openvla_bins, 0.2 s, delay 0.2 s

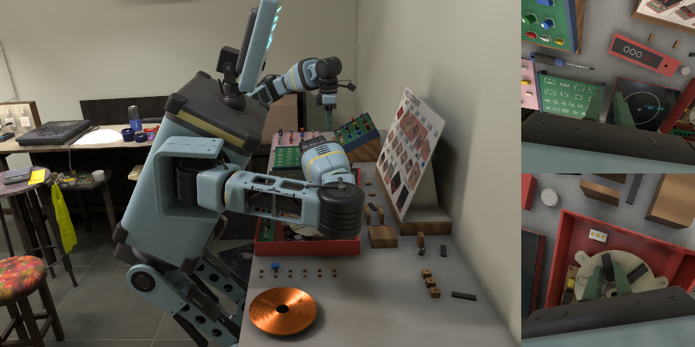R 199 115 1260, 26 85 47, 43 33 -84, 21. L 251 -178 1578, 7 92 39, -9 40 -91, 21. Base. Camera 673, -7 -92 -39

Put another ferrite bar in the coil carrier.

133 121 117 128 132 130 48 128 128 128 128 128 128 48 128 128 128
